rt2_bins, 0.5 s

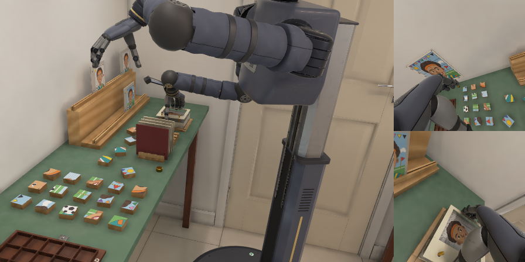R 294 -511 830, 1 -2 -100, -36 -93 2, 96, tips 15 -21 119, 22 114 120, 4 112 122, -12 113 118, -28 106 101. L 508 -30 1182, 0 0 -100, -100 0 0, 96, tips 15 12 123, 21 -106 124, 4 -106 125, -13 -107 122, -28 -104 102. Base. Camera 466 1025 1470, -17 -89 -42, -98 15 8

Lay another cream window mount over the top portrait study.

0 128 129 125 128 128 128 0 129 120 125 128 137 124 128 134 125 128 133 125 128 131 126 128 128 128 128 128 128 0 128 128 128 128 128 128 128 128 128 128 128 128 128 128 128 128 128 128
